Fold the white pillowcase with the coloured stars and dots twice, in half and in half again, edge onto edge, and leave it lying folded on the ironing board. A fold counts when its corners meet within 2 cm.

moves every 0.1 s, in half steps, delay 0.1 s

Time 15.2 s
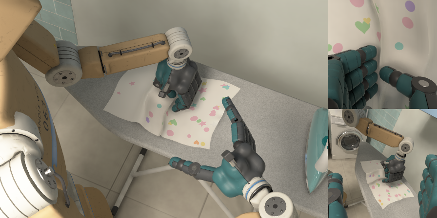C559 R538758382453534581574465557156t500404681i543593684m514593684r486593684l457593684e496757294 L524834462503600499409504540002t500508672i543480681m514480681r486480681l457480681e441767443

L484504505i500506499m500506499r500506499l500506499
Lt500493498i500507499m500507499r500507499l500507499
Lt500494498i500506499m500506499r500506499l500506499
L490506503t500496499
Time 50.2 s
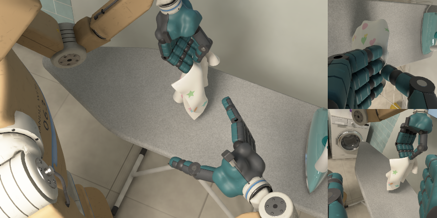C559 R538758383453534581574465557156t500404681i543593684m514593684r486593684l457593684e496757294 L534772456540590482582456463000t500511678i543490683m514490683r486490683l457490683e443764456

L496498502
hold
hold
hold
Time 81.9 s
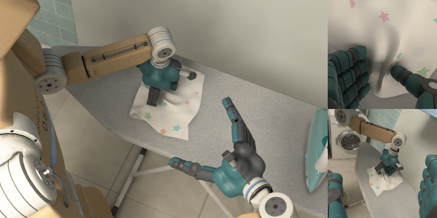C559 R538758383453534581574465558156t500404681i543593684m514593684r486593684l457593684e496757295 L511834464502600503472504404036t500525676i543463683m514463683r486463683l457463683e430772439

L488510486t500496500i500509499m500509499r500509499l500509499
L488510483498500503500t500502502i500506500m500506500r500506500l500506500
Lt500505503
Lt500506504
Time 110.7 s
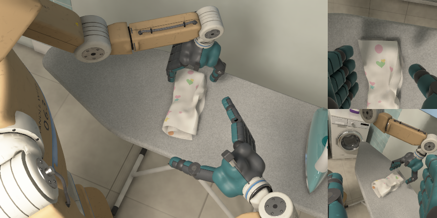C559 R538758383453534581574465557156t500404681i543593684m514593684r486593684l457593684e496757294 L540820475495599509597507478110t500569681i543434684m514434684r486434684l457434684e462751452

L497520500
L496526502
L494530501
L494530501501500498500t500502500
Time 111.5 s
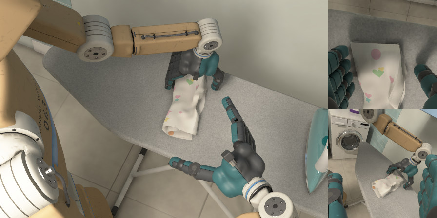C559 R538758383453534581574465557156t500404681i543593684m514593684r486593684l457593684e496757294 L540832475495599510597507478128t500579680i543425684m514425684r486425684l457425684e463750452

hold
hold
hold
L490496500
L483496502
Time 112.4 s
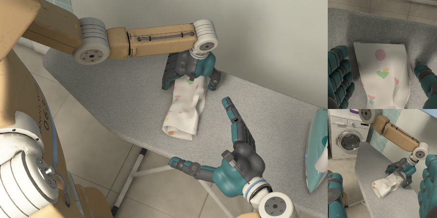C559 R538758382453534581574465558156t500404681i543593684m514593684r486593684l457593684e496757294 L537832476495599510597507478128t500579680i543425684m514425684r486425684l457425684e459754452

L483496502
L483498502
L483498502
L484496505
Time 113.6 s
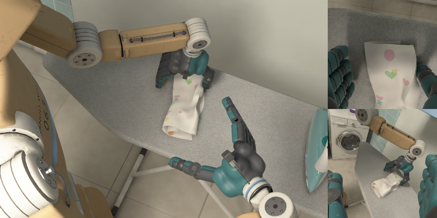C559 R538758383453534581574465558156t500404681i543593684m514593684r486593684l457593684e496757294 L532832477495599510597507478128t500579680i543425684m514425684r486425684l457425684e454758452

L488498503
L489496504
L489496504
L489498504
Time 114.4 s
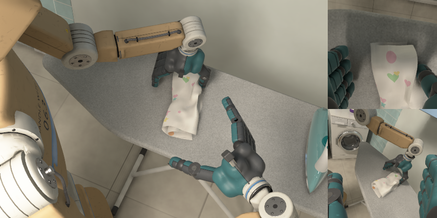C559 R538758382453534581574465557156t500404681i543593684m514593684r486593684l457593684e496757294 L530832478495599510597507478128t500579680i543425684m514425684r486425684l457425684e452760452

L496496502
L493496502
L491496506
L491498506
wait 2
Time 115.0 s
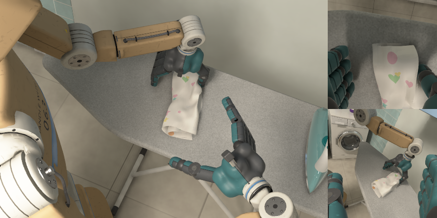C559 R538758383453534581574465557156t500404681i543593684m514593684r486593684l457593684e496757294 L529832479495599510597507478128t500579680i543425684m514425684r486425684l457425684e451760452

hold
L498492499
L501488498
L510486497
L516484495
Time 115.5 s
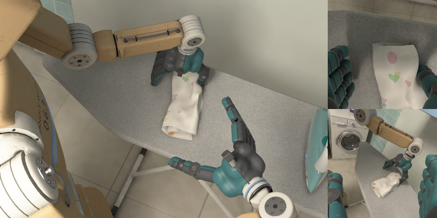C559 R538758382453534581574465557156t500404681i543593684m514593684r486593684l457593684e496757294 L529831479495599510597507478128t500579680i543425684m514425684r486425684l457425684e451760452

L519484494
L519480494
L513468492
L509448494
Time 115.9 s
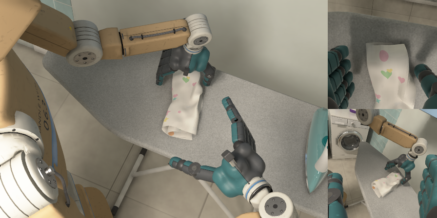C559 R538758383453534581574465557156t500404681i543593684m514593684r486593684l457593684e496757294 L534828477495599510597507478128t500579680i543425684m514425684r486425684l457425684e456756452

L504436495
L502436497
L500460497
L498484499
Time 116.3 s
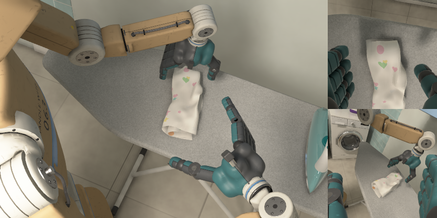C559 R538758382453534581574465558156t500404681i543593684m514593684r486593684l457593684e496757294 L536817476496599510597507478128t500579680i543425684m514425684r486425684l457425684e457756452

hold
hold
L488500476491512506500
L479502452482524511500
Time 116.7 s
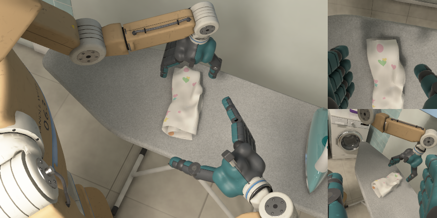C559 R538758383453534581574465558156t500404681i543593684m514593684r486593684l457593684e496757294 L536815476495599509597507477128t500579680i543425684m514425684r486425684l457425684e458755452

L476502442480528513500
L476502442480528513500
L477504443478528513500
L477504443478528513500
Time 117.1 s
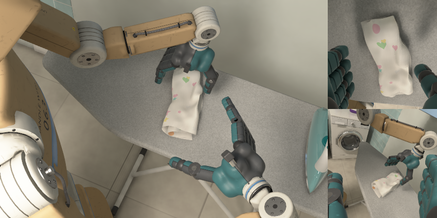C559 R538758382453534581574465557156t500404681i543593684m514593684r486593684l457593684e496757294 L531816463486599497589511455128t500579680i543425684m514425684r486425684l457425684e459755449

L476504445478528513500
L478508446480526513500
L480520453487518508500
L483530460
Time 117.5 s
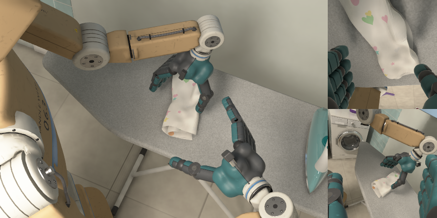C559 R538758383453534581574465557156t500404681i543593684m514593684r486593684l457593684e496757294 L528818452476596487578511439128t500579680i543425684m514425684r486425684l457425684e461753447

L483534470
L487532478500500500500
L491528488
L494520498
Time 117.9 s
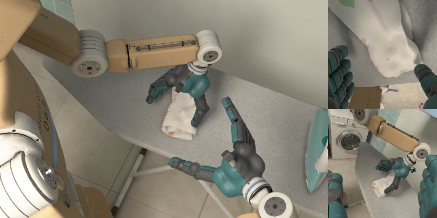C559 R538758382453534581574465557156t500404681i543593684m514593684r486593684l457593684e496757294 L525825444475596485576510436128t500579680i543425684m514425684r486425684l457425684e460755442

L497516500
L496514502
L496506502
hold
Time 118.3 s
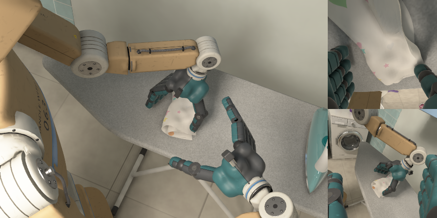C559 R538758383453534581574465557156t500404681i543593684m514593684r486593684l457593684e496757294 L525831444474595485576510436128t500579680i543425684m514425684r486425684l457425684e460755442

hold
L496498499
hold
L494496495
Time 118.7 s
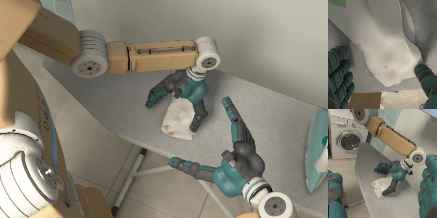C559 R538758382453534581574465557156t500404681i543593684m514593684r486593684l457593684e496757294 L525831444475596485576510436128t500579680i543425684m514425684r486425684l457425684e460755442

L494496491
L493496490
L493496490
L493496490
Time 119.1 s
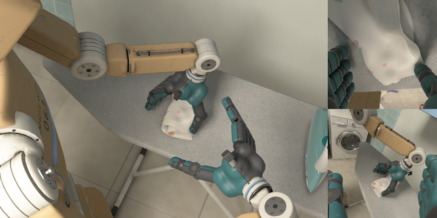C559 R538758382453534581574465557156t500404681i543593684m514593684r486593684l457593684e496757294 L525831442475596485576510436128t500579680i543425684m514425684r486425684l457425684e460755441

L493496492
hold
hold
hold
L498486506
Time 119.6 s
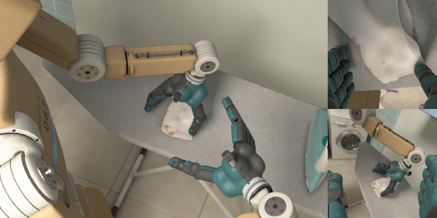C559 R538758382453534581574465557156t500404681i543593684m514593684r486593684l457593684e496757294 L524831441475596485576510436128t500579680i543425684m514425684r486425684l457425684e459756440

L499478512
L502484521
L501496526
L498504519
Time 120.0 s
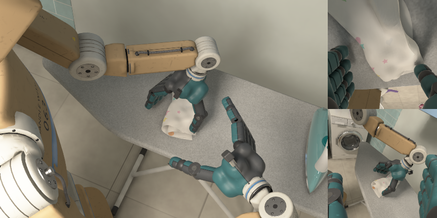C559 R538758382453534581574465557156t500404681i543593684m514593684r486593684l457593684e496757294 L525828443475596485576510436128t500579680i543425684m514425684r486425684l457425684e459756441

L498510509
L498514503
L494512501
L494506501
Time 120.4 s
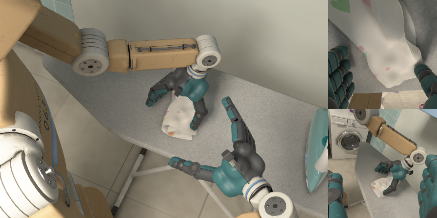C559 R538758383453534581574465557156t500404681i543593684m514593684r486593684l457593684e496757294 L526831446474595485576510436128t500579680i543425684m514425684r486425684l457425684e461754443

hold
hold
hold
L495500496
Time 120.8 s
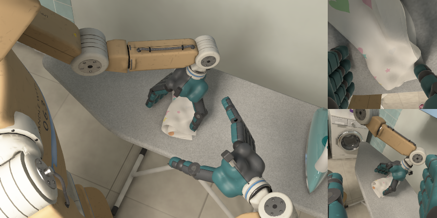C559 R537758382453534581574465557156t500404681i543593684m514593684r486593684l457593684e496757294 L526832446475596485576509436128t500578680i543425684m514425684r486425684l457425684e460754444

L493500492
L491500488
L490500487
L490500487
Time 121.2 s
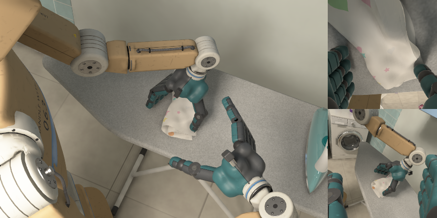C559 R538758383453534581574465558156t500404681i543593684m514593684r486593684l457593684e496757294 L526832445476596485576509436127t500578680i543425684m514425684r486425684l457425684e460755443

L490500487
hold
hold
hold
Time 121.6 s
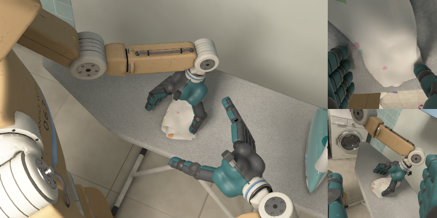C559 R538758382453534581574465557156t500404681i543593684m514593684r486593684l457593684e496757294 L525832443476596485577509436127t500578680i543425684m514425684r486425684l457425684e459756441

hold
L494500495t500501500
L495500494
L497500490
L497500490
hold
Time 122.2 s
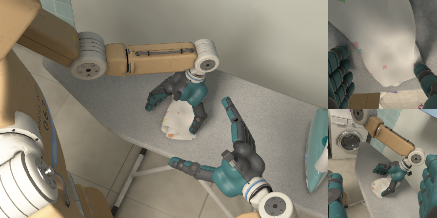C559 R538758383453534581574465557156t500404681i543593684m514593684r486593684l457593684e496757294 L525832442476596485576509436127t500578680i543425684m514425684r486425684l457425684e460755441

hold
hold
L494490498t500502500
L493478500
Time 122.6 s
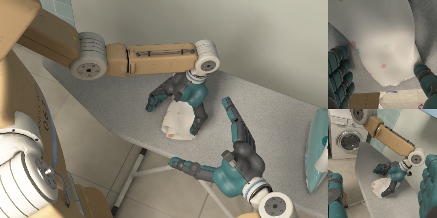C559 R538758382453534581574465557156t500404681i543593684m514593684r486593684l457593684e496757294 L525832442475596485576509436127t500578680i543425684m514425684r486425684l457425684e460755441

L494470501
L496466505t500499500
L501456516t500499500
L504448531
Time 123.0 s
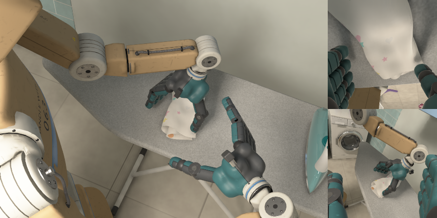C559 R538758382453534581574465557156t500404681i543593684m514593684r486593684l457593684e496757294 L525824443475596485576510436128t500579680i543425684m514425684r486425684l457425684e459756441

L512452551502494497500
L517464570503488492500
L521482588506482489500
L526494599509478484500
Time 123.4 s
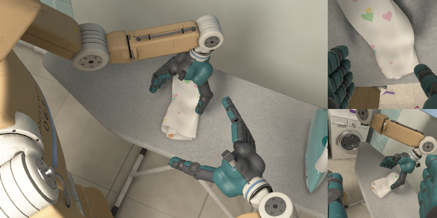C559 R538758383453534581574465557156t500404681i543593684m514593684r486593684l457593684e496757294 L530817457481597486582508443128t500579680i543425684m514425684r486425684l457425684e460753451

L526502599510478483500
L526502599509478482500
L526502599509476482500
L526502602510476483500
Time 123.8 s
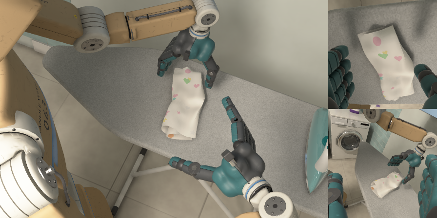C559 R538758383453534581574465557156t500404681i543593684m514593684r486593684l457593684e496757294 L536819479494599491591501458128t500579680i543425684m514425684r486425684l457425684e459750462

L528502600512476481500
L523500592510478483500
L511500556507486488500
L503496520
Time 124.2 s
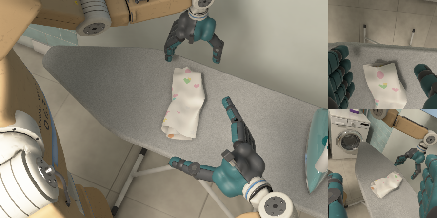C559 R538758383453534581574465557156t500404681i543593684m514593684r486593684l457593684e496757294 L542819498506600497596494472128t500579680i543425684m514425684r486425684l457425684e460745471

hold
hold
L527488478511502488500
L559480461521502478500
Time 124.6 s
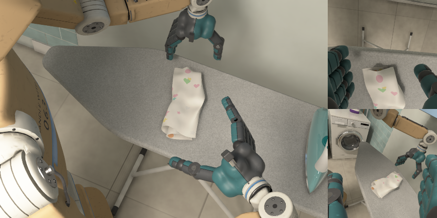C559 R537758383453534581574465558156t500404681i543593684m514593684r486593684l457593684e496757294 L544819497510600500595491471128t500579680i543425684m514425684r486425684l457425684e459747469

L571476451525502474500
L566482455524502475500
L545502466516502482500
L522522481509502492500
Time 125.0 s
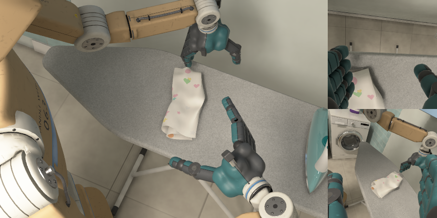C559 R538758382453534581574465558156t500404681i543593684m514593684r486593684l457593684e496757294 L559817488525596516593481468128t500579680i543425684m514425684r486425684l457425684e460751458

L505522494
hold
hold
hold
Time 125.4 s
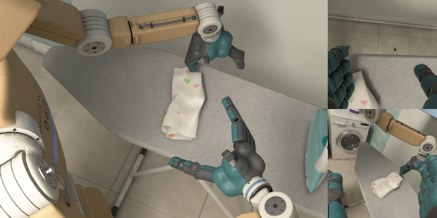C559 R538758383453534581574465558156t500404681i543593684m514593684r486593684l457593684e496757294 L560820488526595517592480467128t500579680i543425684m514425684r486425684l457425684e461751457

hold
hold
L496502502
L496510502
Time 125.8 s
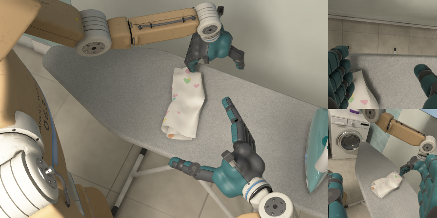C559 R538758382453534581574465557156t500404681i543593684m514593684r486593684l457593684e496757294 L560820487526595517592480467128t500579680i543425684m514425684r486425684l457425684e461751457

L494512501
L494512501
L494510501
L497508500
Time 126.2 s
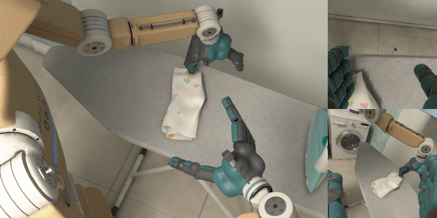C559 R538758383453534581574465558156t500404681i543593684m514593684r486593684l457593684e496757294 L560823487526595517592480467128t500579680i543425684m514425684r486425684l457425684e461751457

L501504498
L504500498
L504498498
L506496499
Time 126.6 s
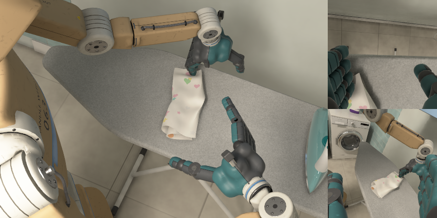C559 R538758383453534581574465557156t500404681i543593684m514593684r486593684l457593684e496757294 L561825487526595517592480467128t500579680i543425684m514425684r486425684l457425684e463749456

hold
hold
hold
hold
hold
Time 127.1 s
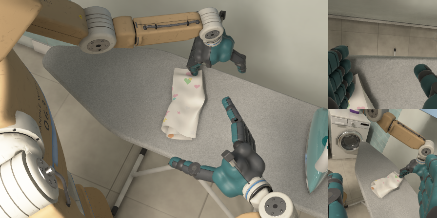C559 R538758383453534581574465558156t500404681i543593684m514593684r486593684l457593684e496757294 L562825487526595517592480467128t500579680i543425684m514425684r486425684l457425684e464748456

L493496500
hold
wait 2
L496482499
L497470498
